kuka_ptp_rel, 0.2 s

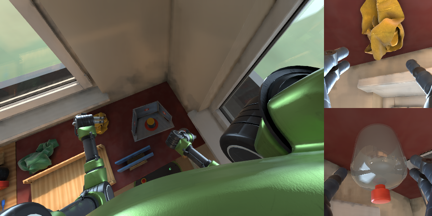R joints -24 -30 108 -41 -99 -25, 284 -264 69, 38 -22 -90, 51 86 0, 99, tips 0 -58 146, 12 57 147, -12 58 148. L joints 1 0 93 -30 -57 -99, 584 246 131, 39 -19 -90, 44 90 0, 89, tips 0 54 146, 12 -53 147, -12 -53 147. Torso joints 741. Base. Camera 91 -25 967, 42 -18 -89, -38 -92 0

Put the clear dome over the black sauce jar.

R: PTP_REL {A1 -0.06, A2 0.08, A3 -0.23, A4 0.03, A5 0.08, A6 0.14}
R: GRIP(94.7)
R: SET_thumb({thumb_x 0.0, thumb_y 0.2, thumb_z -0.9})
R: SET_middle({middle_x 0.0, middle_y -1.1, middle_z -0.3})
L: GRIP(89.8)
